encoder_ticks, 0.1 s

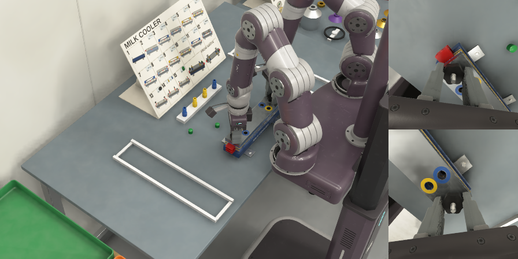R joints -17 10 35 124 0 10 135, 299 -118 81, 0 0 -100, 88 -48 0, 33. L joints -18 19 22 132 1 7 -123, 299 112 81, 0 0 -100, 65 -76 0, 33. Torso joints 749. Base. Camera -336 1187 1445, 41 -55 -73, -80 -60 0
1859,2167,2445,3463,2049,2165,3584,33,1848,2267,2294,3549,2060,2131,653,33,749,0,0,2048

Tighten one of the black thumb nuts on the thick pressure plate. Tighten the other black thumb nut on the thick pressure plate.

1859,2167,2444,3463,2052,2167,3655,22,1849,2267,2294,3549,2055,2132,654,22,749,0,0,2048
